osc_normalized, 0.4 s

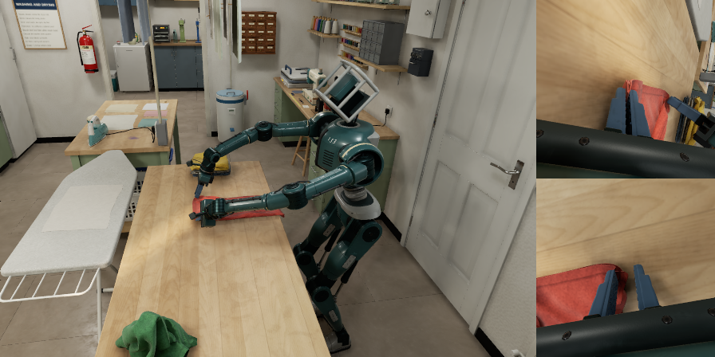R 703 -132 908, 38 5 -92, 0 -100 -6, 23. L 701 78 907, 42 -67 -62, -2 -68 73, 3. Base. Camera 675 1443 1790, -18 -87 -46, -98 19 2

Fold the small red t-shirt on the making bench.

[-0.001, 0.002, -0.028, -0.008, 0.008, 0.007, 0.58, 0.000, 0.000, 0.000, 0.000, 0.000, 0.000, 1.00, 0.000, 0.000, 0.000]
